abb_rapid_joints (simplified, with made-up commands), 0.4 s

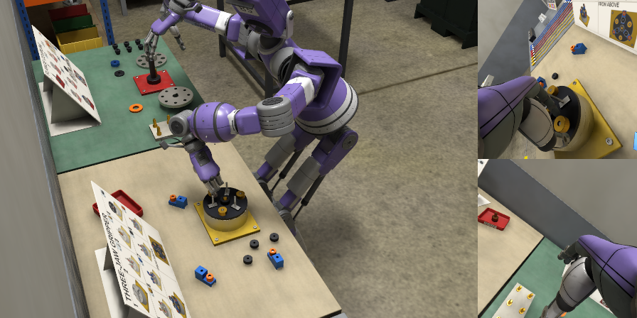R joints 132 48 -52 126 -94 114 -109, 422 -156 332, 0 0 -100, 100 0 0, 96, tips 15 -12 123, 21 106 124, 4 106 125, -13 107 122. L joints 140 47 -119 102 86 -109 135, 469 312 96, -24 0 -97, 0 -100 0, 19, tips 15 -22 124, 15 -70 125, 7 -44 74, -10 -40 66. Torso joints 363. Base. Camera 887 1447 1211, -32 -70 -64, -90 43 -2
T_ROB_R: MoveAbsJ [132.0,48.1,-52.0,125.5,-94.3,114.3,-109.3], v10, fine, tool0;
T_ROB_R: g_MoveTo 96.0;
T_ROB_R: Set_thumb [14.9,-11.9,123.1];
T_ROB_R: Set_index [21.1,105.6,124.2];
T_ROB_R: Set_middle [3.9,106.2,125.3];
T_ROB_R: Set_ring [-12.6,106.7,121.6];
T_ROB_L: MoveAbsJ [140.4,46.6,-119.4,101.6,85.9,-109.1,135.3], v10, fine, tool0;
T_ROB_L: g_MoveTo 19.3;
T_ROB_L: Set_thumb [15.0,-22.4,124.2];
T_ROB_L: Set_index [15.2,-69.8,125.0];
T_ROB_L: Set_middle [6.7,-43.7,74.2];
T_ROB_L: Set_ring [-9.8,-39.9,66.2];
Set_torso [363.2];
Set_base [0.0,0.0,0.0];

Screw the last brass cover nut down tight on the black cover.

T_ROB_R: MoveAbsJ [132.0,48.2,-52.0,125.5,-94.2,114.3,-109.4], v10, fine, tool0;
T_ROB_L: MoveAbsJ [140.7,43.1,-123.1,90.9,99.2,-109.7,149.3], v150, fine, tool0;
T_ROB_L: g_MoveTo 19.7;
T_ROB_L: Set_thumb [14.6,-23.0,124.3];
T_ROB_L: Set_index [15.2,-70.7,125.0];
T_ROB_L: Set_middle [6.6,-43.7,74.4];
T_ROB_L: Set_ring [-9.8,-40.1,65.8];
Set_base [-0.1,0.1,0.0];
